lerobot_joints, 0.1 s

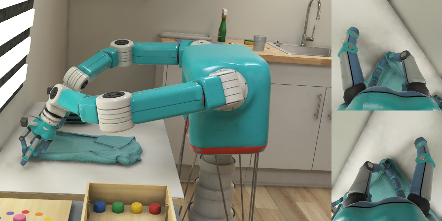R joints 88 31 -84 79 62 -67 -105, 618 -81 770, 47 0 -88, -88 3 -47, 0, tips 0 -8 120, 76 0 122, 0 5 118, -83 0 119. L joints 78 40 -72 84 -126 70 69, 628 155 767, 50 1 -87, 87 6 50, 0, tips 0 9 121, 75 0 122, 0 -5 118, -83 0 119. Torso joints 311. Base. Camera 297 1572 1343, -6 -96 -28, -100 4 8
{"right_j1.pos": 87.7, "right_j2.pos": 31.2, "right_j3.pos": -83.6, "right_j4.pos": 78.5, "right_j5.pos": 61.6, "right_j6.pos": -67.0, "right_j7.pos": -104.7, "right_grip.pos": 0, "right_thumb_x.pos": 0.0, "right_thumb_y.pos": -7.6, "right_thumb_z.pos": 120.5, "right_index_x.pos": 75.7, "right_index_y.pos": 0.0, "right_index_z.pos": 121.5, "right_middle_x.pos": 0.0, "right_middle_y.pos": 4.7, "right_middle_z.pos": 118.3, "right_ring_x.pos": -83.4, "right_ring_y.pos": 0.0, "right_ring_z.pos": 118.6, "left_j1.pos": 77.6, "left_j2.pos": 39.6, "left_j3.pos": -72.4, "left_j4.pos": 83.8, "left_j5.pos": -126.1, "left_j6.pos": 70.4, "left_j7.pos": 69.3, "left_grip.pos": 0, "left_thumb_x.pos": 0.0, "left_thumb_y.pos": 8.5, "left_thumb_z.pos": 120.6, "left_index_x.pos": 75.2, "left_index_y.pos": 0.0, "left_index_z.pos": 121.6, "left_middle_x.pos": 0.0, "left_middle_y.pos": -5.0, "left_middle_z.pos": 117.6, "left_ring_x.pos": -83.1, "left_ring_y.pos": 0.0, "left_ring_z.pos": 118.7, "t1.pos": 311.1, "forward.pos": 0.0, "left.pos": 0.0, "turn_left.pos": 0.0}

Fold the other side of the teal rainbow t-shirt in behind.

{"right_j1.pos": 89.4, "right_j2.pos": 31.8, "right_j3.pos": -86.3, "right_j4.pos": 79.9, "right_j5.pos": 59.0, "right_j6.pos": -65.1, "right_j7.pos": -107.9, "right_grip.pos": 0, "right_thumb_x.pos": 0.0, "right_thumb_y.pos": 14.8, "right_thumb_z.pos": 102.3, "right_index_x.pos": 76.1, "right_index_y.pos": 0.0, "right_index_z.pos": 121.3, "right_middle_x.pos": 0.0, "right_middle_y.pos": -22.8, "right_middle_z.pos": 92.9, "right_ring_x.pos": -84.8, "right_ring_y.pos": 0.0, "right_ring_z.pos": 117.5, "left_j1.pos": 77.9, "left_j2.pos": 40.7, "left_j3.pos": -73.2, "left_j4.pos": 85.5, "left_j5.pos": -128.1, "left_j6.pos": 68.6, "left_j7.pos": 66.9, "left_grip.pos": 0, "left_thumb_x.pos": 0.0, "left_thumb_y.pos": -13.8, "left_thumb_z.pos": 102.2, "left_index_x.pos": 75.9, "left_index_y.pos": 0.0, "left_index_z.pos": 121.5, "left_middle_x.pos": 0.0, "left_middle_y.pos": 21.2, "left_middle_z.pos": 94.1, "left_ring_x.pos": -84.7, "left_ring_y.pos": 0.0, "left_ring_z.pos": 117.6, "t1.pos": 311.5, "forward.pos": 0.0, "left.pos": 0.0, "turn_left.pos": 0.0}
